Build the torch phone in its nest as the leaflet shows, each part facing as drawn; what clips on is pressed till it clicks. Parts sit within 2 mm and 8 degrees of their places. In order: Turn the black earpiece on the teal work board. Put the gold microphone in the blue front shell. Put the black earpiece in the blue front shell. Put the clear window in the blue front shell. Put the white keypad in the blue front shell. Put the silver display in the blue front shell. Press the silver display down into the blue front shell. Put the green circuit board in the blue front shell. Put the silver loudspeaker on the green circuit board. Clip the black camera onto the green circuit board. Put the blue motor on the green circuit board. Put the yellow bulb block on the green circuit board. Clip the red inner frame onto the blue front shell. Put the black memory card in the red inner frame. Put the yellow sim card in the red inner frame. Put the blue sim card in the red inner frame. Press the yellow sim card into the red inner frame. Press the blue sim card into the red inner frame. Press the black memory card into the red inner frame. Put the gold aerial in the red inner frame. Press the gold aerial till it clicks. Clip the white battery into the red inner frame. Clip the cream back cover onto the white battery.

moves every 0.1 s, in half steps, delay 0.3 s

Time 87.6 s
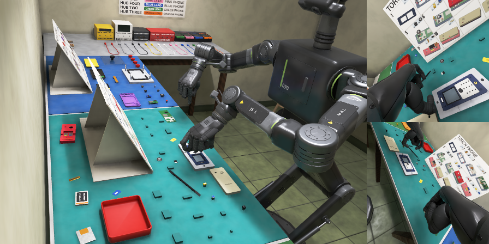C528 R519638550500600500447500415000t521544580i517548625m506543575r490540566l478539560e570610636 L530641469498600499592502539028t516483607i516423607m506457574r490459566l479461560e592591410

L483494399500496500500
L485494400499496502500e541484472
L484494401499496502500
L477494407500496500500
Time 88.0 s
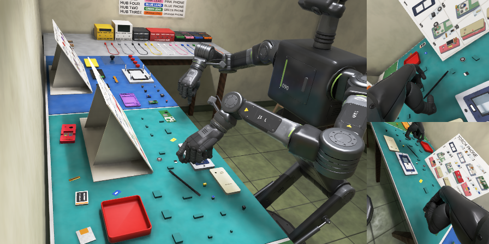C528 R519638550500600500447500416000t521544580i517548625m506543575r490540566l478539560e570611636 L527638447499600499591501542028t516483607i516423607m506457574r490459566l479461560e602589402

L466496413500496500500
L448498423500496500500
L434498430499496502500
L427498436499496502500
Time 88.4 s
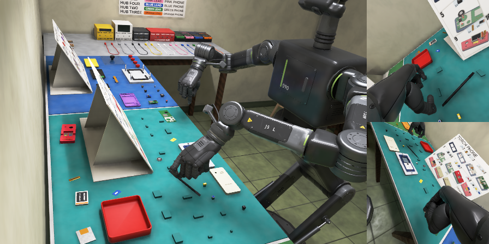C528 R519638550500600500447500416000t521544580i517548625m506543575r490540566l478539560e570611636 L523638430499600499590501544028t516483607i516423607m506457574r490459566l479461560e609586397

L426498433499496502500e452492530
L427498436499494502500
L432494440
L457496464
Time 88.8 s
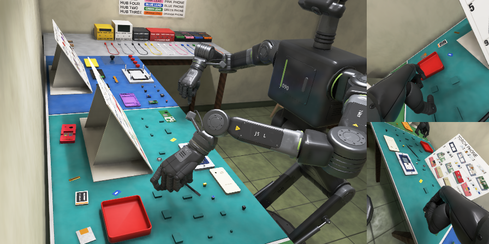C528 R519638550500600500447500416000t521544580i517548625m506543575r490540566l478539560e570610636 L511638416499600499588501547028t516483607i516423607m506457574r490459566l479461560e604586400

L483496484
hold
hold
hold
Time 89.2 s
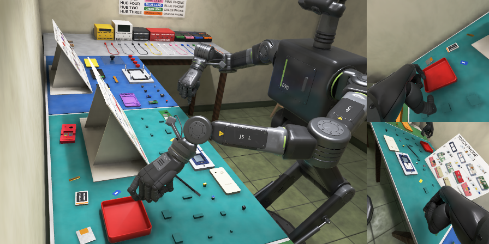C528 R519638550500600500447500416000t521544580i517548625m506543575r490540566l478539560e570610636 L497637404499600499587501549028t516483607i516423607m506457574r490459566l479461560e594585407

R511496529
R522494560e562504527
R529492578
R530492581501498503500
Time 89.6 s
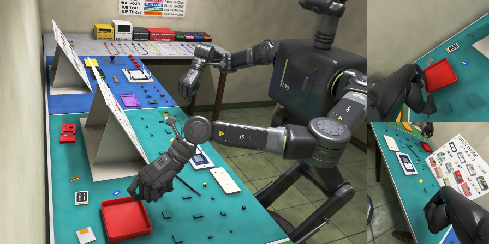C528 R519638551500600500447500415000t521544580i517548625m506543575r490540566l478539560e570610636 L497637404498600499587502549028t516483607i516423607m506457574r490459566l479461560e594585407

R529492580
R529492580
R529492578
R527492575
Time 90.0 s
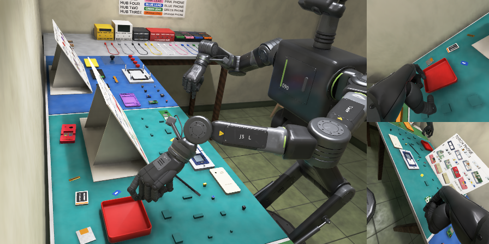C528 R524637564499600500447499415000t521544580i517548625m506543575r490540566l478539560e585613640 L497637404498600499587502549028t516483607i516423607m506457574r490459566l479461560e594585407

R518494549
hold
hold
R501498498
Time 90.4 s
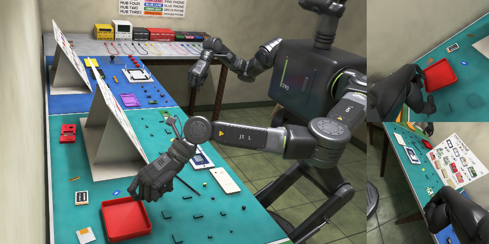C528 R529635580498600500447499415000t521544580i517548625m506543575r490540566l478539560e599619639 L497637404498600499587502549028t516483607i516423607m506457574r490459566l479461560e594585407

hold
hold
L504498502 B501500500
B502500500
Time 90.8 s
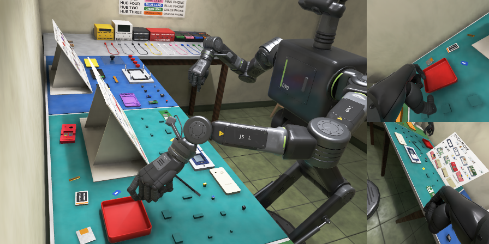C528 R530635582499600500447500415000t521544580i517548625m506543575r490540566l478539560e601620638 L497637404498600499587502549028t516483607i516423607m506457574r490459566l479461560e594585407

L506500501 B503500500
L508500501 B504500500
L512500503 B505500500
L514500504 B506500500
L515500505 B507500500
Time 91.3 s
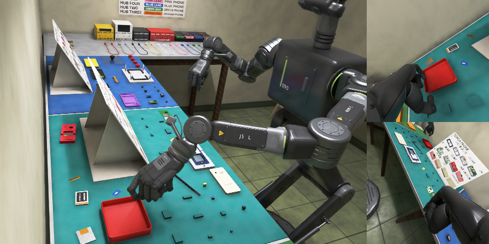C528 R530635582499600500447500415000t521544580i517548625m506543575r490540566l478539560e600620638 L497637405498600499587502549028t516483607i516423607m506457574r490459566l479461560e594585406

L515498505 B508500500
L517498505 B509500500
L518498508 B510500500
L521500507 B510500500
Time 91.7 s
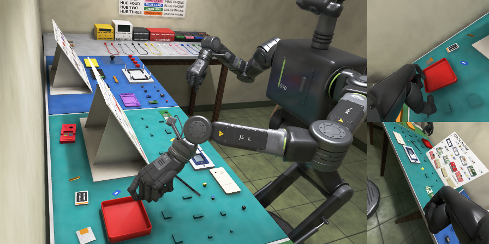C528 R528635581499600500447500415000t521544580i517548625m506543575r490540566l478539560e598620637 L497637404498600499587502549028t516483607i516423607m506457574r490459566l479461560e594585403

L523500508 B511500500
L525498508 B512500500
L526498511 B513500500
L528500510e519492486 B514500500
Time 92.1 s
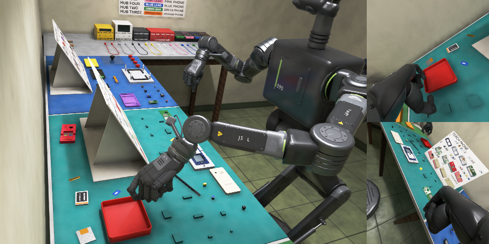C528 R523635579499600500447500415000t521544580i517548625m506543575r490540566l478539560e594620636 L497637404498600499587502549028t516483607i516423607m506457574r490459566l479461560e593586399

L528500510501500498500 B514500500
L528498510 B515500500
L529500513 B515500500
L531500513 B515500500
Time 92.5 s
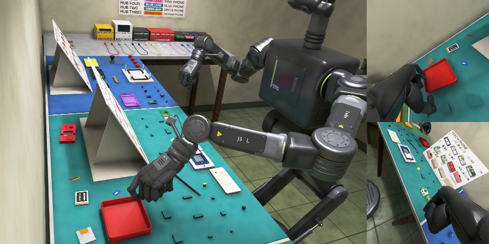C528 R518635577499600500447500415000t521544580i517548625m506543575r490540566l478539560e589620633 L497637404498600499587502549028t516483607i516423607m506457574r490459566l479461560e592585395

L533498514 B516500500
L534498512 B517500500
L534500512 B517500500
L532502512 B517500500
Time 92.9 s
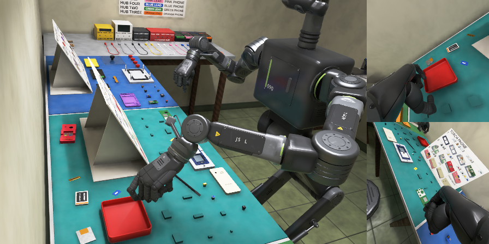C528 R513635575499600500447500415000t521544580i517548625m506543575r490540566l478539560e583620631 L497637404498600499587502549028t516483607i516423607m506457574r490459566l479461560e591585389

L533498514 B517500500
L536498513 B517500500
L536498513 B517500500
L536500513 B518500500
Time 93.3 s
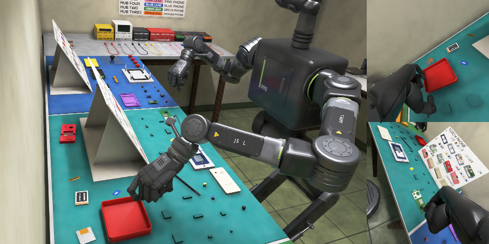C528 R506635572499600500447500415000t521544580i517548625m506543575r490540566l478539560e576620628 L497637404498600499587502549028t516483607i516423607m506457574r490459566l479461560e589585384

L533500514 B518500499
L533502514e519494491 B517500500
L533500514 B517500500
L536498513 B517500500
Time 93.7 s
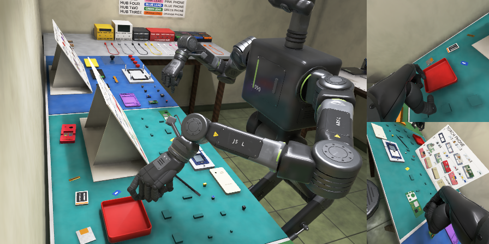C528 R499635569498600500447500415000t521544580i517548625m506543575r490540566l478539560e569620625 L497637404498600499587502549028t516483607i516423607m506457574r490459566l479461560e587586379

L533498514 B517500500
L532500512 B516500500
L529500513 B515500500
L530498511 B515500500
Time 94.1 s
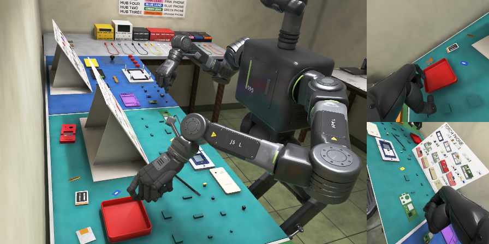C528 R492635566499600500447500415000t521544580i517548625m506543575r490540566l478539560e562620622 L497637404498600499587502549028t516483607i516423607m506457574r490459566l479461560e584585375

L529498513 B515500500
L528500512 B515500500
L526500511 B514500500
L527500509 B513500500
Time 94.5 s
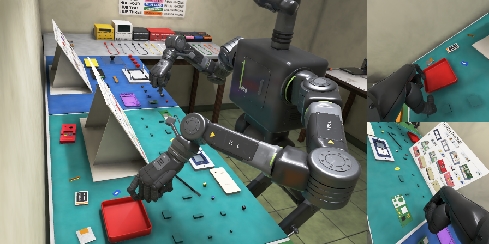C528 R487635564499600500447500415000t521544580i517548625m506543575r490540566l478539560e556620620 L497637404498600499587502549028t516483607i516423607m506457574r490459566l479461560e582585371

L527498509 B512500500
L525498508 B511500500
L520500509 B511500500
L518500508 B510500500
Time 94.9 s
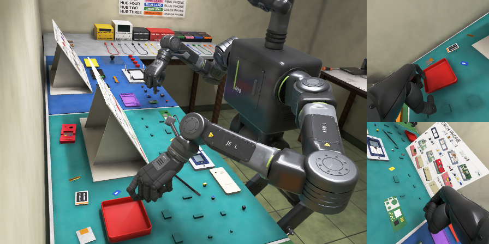C528 R480635561499600500447500415000t521544580i517548625m506543575r490540566l478539560e551620617 L497637404499600499587502549028t516483607i516423607m506457574r490459566l479461560e579585368

L517500507 B509500500
L515500504 B508500500
L515500504e507492499 B507500500
L513500506 B506500500
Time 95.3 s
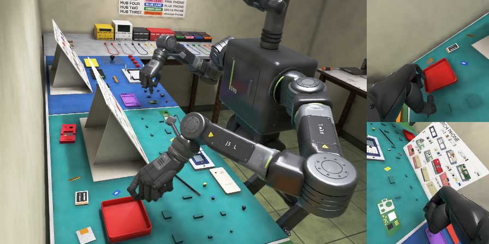C528 R476635559498600500447500415000t521544580i517548625m506543575r490540566l478539560e546620615 L497637404498600499587502549028t516483607i516423607m506457574r490459566l479461560e577585365

L511498505 B505500499
L507498503 B504500499
L506498501 B504500500
hold
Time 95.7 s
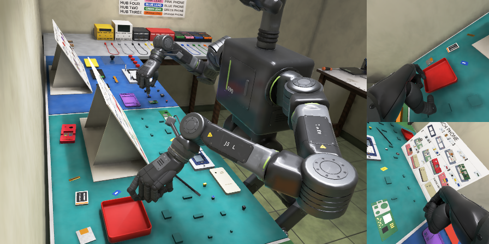C528 R473635558498600500447500415000t521544580i517548625m506543575r490540566l478539560e543620614 L497637404499600499587502549028t516483607i516423607m506457574r490459566l479461560e576584364

L502500501
hold
hold
hold
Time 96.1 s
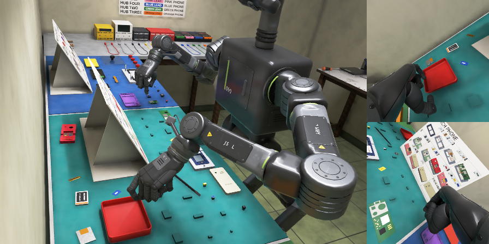C528 R472635558499600500447500415000t521544580i517548625m506543575r490540566l478539560e542620614 L497637404499600499587502549028t516483607i516423607m506457574r490459566l479461560e575584363

L499500497
hold
hold
hold
L488502493500514500500t500501500
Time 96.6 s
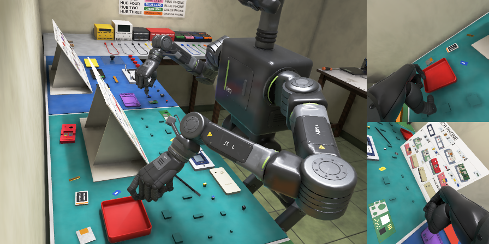C528 R472635558498600500447500415000t521544580i517548625m506543575r490540566l478539560e542620614 L497637405499600499587502549028t516483607i516423607m506457574r490459566l479461560e575584363

L477502488500528500500
L470504483500536500500
L470504485500538500500
L470504485500538500500
L470504485502538501500
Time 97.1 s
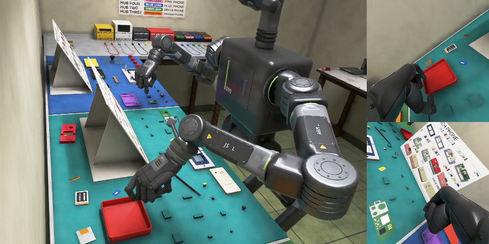C528 R472635558498600500447500415000t521544580i517548625m506543575r490540566l478539560e542620614 L495638403499600499591502541029t516484607i516423607m506457574r490459566l479461560e577584363

L470504483502536501500
L472504484502536501500
L471504486499536502500
L471504486499538502500
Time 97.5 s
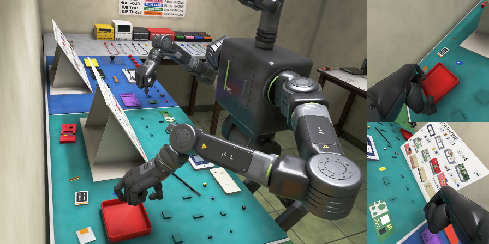C528 R472635558498600500447500415000t521544580i517548625m506543575r490540566l478539560e542620614 L490639400499600499599501516029t516484607i516423607m506457574r490459566l479461560e578583363

L470504485500538500500
L470504485500536500500e477494503
L470504485500536500500
L470504483500536500500
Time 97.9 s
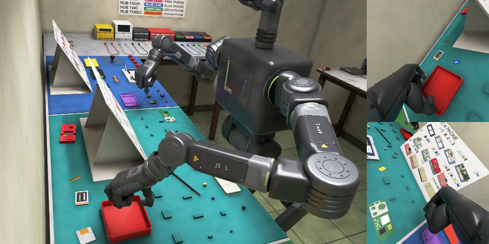C528 R472635558498600500447500415000t521544580i517548625m506543575r490540566l478539560e542620614 L484640396498600500600502490029t516484607i516423607m506457574r490459566l479461560e576583363

L470504483502538501500
L471504486502538501500
L470506485499538502500
L468510484499538502500
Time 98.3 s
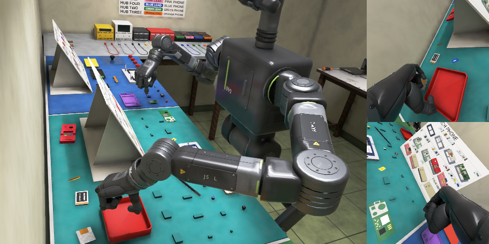C528 R472635558498600500447500415000t521544580i517548625m506543575r490540566l478539560e542620614 L478641392499600501594501466029t516484607i516423607m506457574r490459566l479461560e571583364

L466516483500538500500
L466516483500536500500
L464518482499536502500
L464524482499538502500
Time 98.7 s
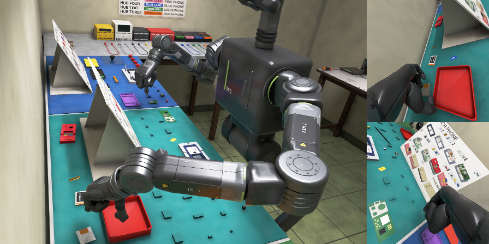C528 R472635558498600501447500415000t521544580i517548625m506543575r490540566l478539560e542620614 L471642388499600501582502442029t516484607i516423607m506457574r490459566l479461560e563586366

L462538482498538499500
L463548484498534499500
L476538490500522500500
hold
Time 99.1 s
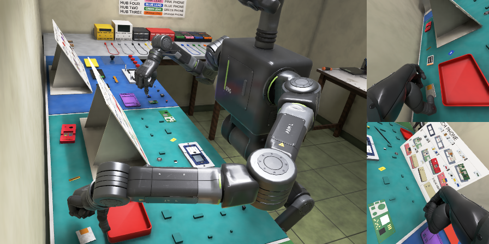C528 R472635558498600501447500415000t521544580i517548625m506543575r490540566l478539560e542620614 L463646384499600502564502423029t516484607i516423607m506457574r490459566l479461560e550590373

hold
hold
hold
hold
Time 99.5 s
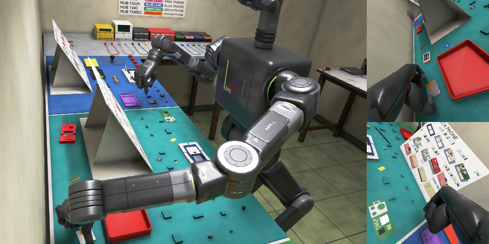C528 R471635558499600501447500415000t521544580i517548625m506543575r490540566l478539560e542620614 L458653382500600503551502414029t516484607i516423607m506457574r490459566l479461560e538593382

L503504499500498500500
L504508500500496500500
L506510501500496500500
L504510500
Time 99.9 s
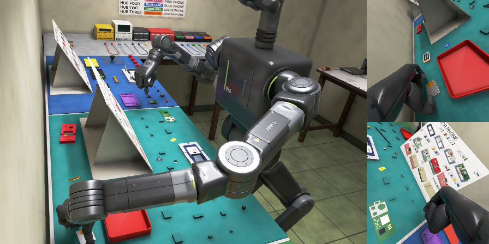C528 R472635558499600501447500415000t521544580i517548625m506543575r490540566l478539560e542620614 L458653381499600502551502414029t516484607i516423607m506457574r490459566l479461560e538593382

L503510497500498500500
L501510498
L501508498
hold
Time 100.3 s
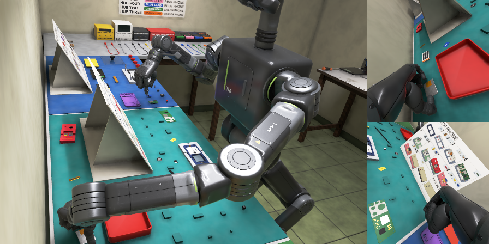C528 R472635558499600500447500415000t521544580i517548625m506543575r490540566l478539560e542620614 L459655382499600502553502415029t516484607i516423607m506457574r490459566l479461560e540594381

hold
hold
hold
hold
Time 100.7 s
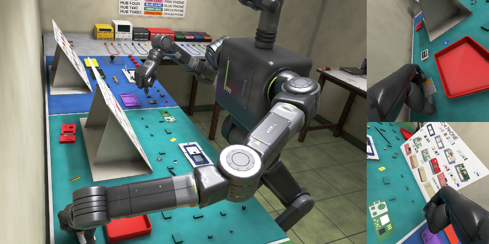C528 R472635558499600500447500415000t521544580i517548625m506543575r490540566l478539560e542620614 L459657381499600502553502415029t516484607i516423607m506457574r490459566l479461560e539595381

L500500500
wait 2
L500498500
hold
L500500500
L502502501
L502502501
hold
L501502498
hold
L500502500
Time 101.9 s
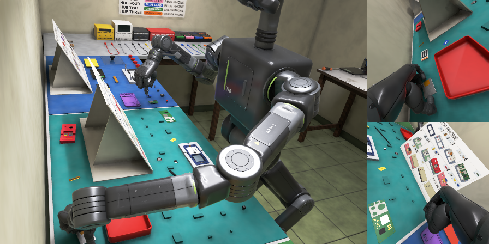C528 R472635558499600500447500415000t521544580i517548625m506543575r490540566l478539560e542620614 L459658382499600502553502415029t516484607i516423607m506457574r490459566l479461560e539595381

hold
L503502499
L503502499
hold
L501498498
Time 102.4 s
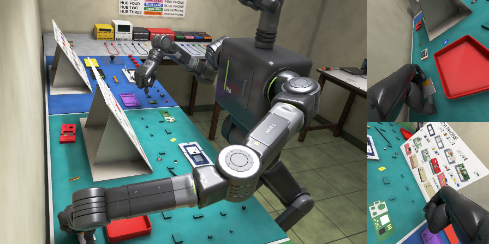C528 R472635558499600500447500415000t521544580i517548625m506543575r490540566l478539560e542620614 L458658382499600502553502415029t516484607i516423607m506457574r490459566l479461560e539596382

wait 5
Lt501496499i501504500
Lt501495499i501505500
hold
Lt500496500i500505500
